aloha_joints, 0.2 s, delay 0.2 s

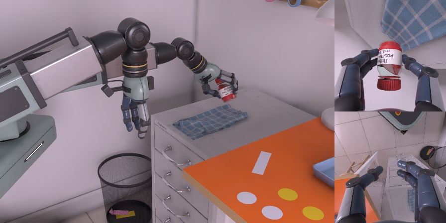R joints -39 109 122 0 -109 -90, 452 150 801, 0 0 -100, -63 78 -1, 30, tips 0 -24 145, 12 23 146, -12 23 147. L joints 35 94 140 2 -50 -41, 650 586 739, 59 38 -71, -80 21 -56, 44, tips 0 31 145, 12 -31 146, -12 -30 146. Torso joints 361. Camera 700 -689 1271, -18 88 -44, 98 20 0
[0.615, 1.647, 0.140, 0.037, -0.866, -0.710, 0.35, 0.000, 0.031, 0.145, 0.012, -0.031, 0.146, -0.012, -0.030, 0.146, -0.673, 1.899, 0.122, -0.005, -1.898, -1.579, 0.24, 0.000, -0.024, 0.145, 0.012, 0.023, 0.146, -0.012, 0.023, 0.147, 0.361]

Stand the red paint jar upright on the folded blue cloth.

[0.576, 1.648, 0.107, 0.028, -0.870, -1.323, 0.23, 0.000, 0.011, 0.139, 0.012, -0.015, 0.142, -0.012, -0.014, 0.142, -0.673, 1.899, 0.122, -0.005, -1.898, -1.579, 0.24, 0.000, -0.023, 0.145, 0.012, 0.023, 0.146, -0.012, 0.022, 0.147, 0.361]
